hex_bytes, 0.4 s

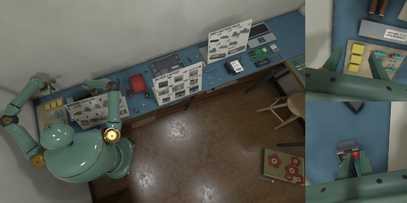R -527 1318 494, 0 100 0, 35 0 -94, 17. L -837 1185 454, 0 100 0, 33 0 -94, 61. Base. Camera 1354, -2 95 30, 100 2 0

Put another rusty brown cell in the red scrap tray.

802808862800800800E9E800800800800800800712800800800
